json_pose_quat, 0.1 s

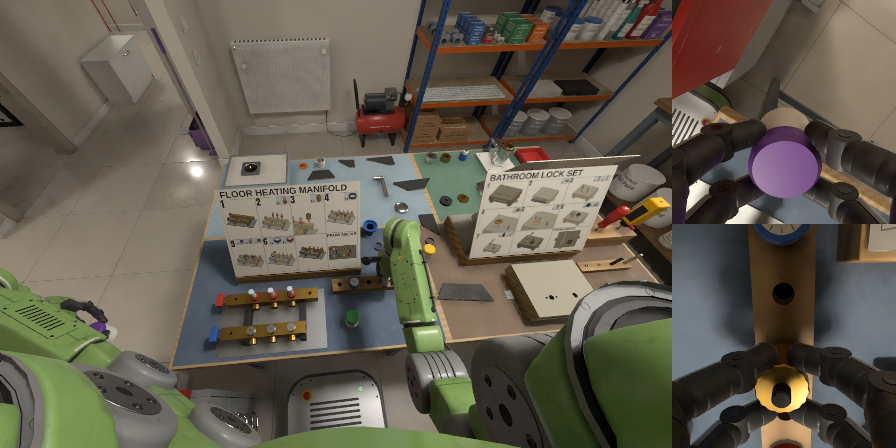R 425 -203 71, 0 0 -100, 100 -1 0, 5, tips 19 -11 145, 18 10 145, -18 10 145, -18 -12 145. L 300 557 203, 0 0 -100, 86 51 0, 21, tips 18 19 145, 18 -18 145, -18 -17 145, -18 18 145. Base. Head -6 54. Camera 105 -6 843, 58 -6 -81, -10 -100 0
{"right": {"position": [0.425, -0.203, 0.071], "rotation": [0.001, 0.709, 0.705, 0.000], "gripper": 0.005, "thumb": [0.019, -0.011, 0.145], "index": [0.018, 0.010, 0.145], "middle": [-0.018, 0.010, 0.145], "ring": [-0.018, -0.012, 0.145]}, "left": {"position": [0.300, 0.557, 0.203], "rotation": [0.001, -0.493, -0.870, 0.001], "gripper": 0.021, "thumb": [0.018, 0.019, 0.145], "index": [0.018, -0.018, 0.145], "middle": [-0.018, -0.017, 0.145], "ring": [-0.018, 0.018, 0.145]}, "base": [0.000, 0.000, 0.000], "head": [-0.100, 0.950]}

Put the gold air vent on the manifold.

{"right": {"position": [0.425, -0.201, 0.094], "gripper": 0.000, "thumb": [0.018, 0.000, 0.139], "index": [0.018, -0.006, 0.137], "middle": [-0.018, -0.004, 0.139], "ring": [-0.018, 0.006, 0.137]}, "left": {"rotation": [0.000, -0.493, -0.870, 0.001], "gripper": 0.007, "thumb": [0.017, 0.003, 0.139], "index": [0.027, 0.007, 0.133], "middle": [-0.009, 0.006, 0.134], "ring": [-0.009, -0.007, 0.133]}}
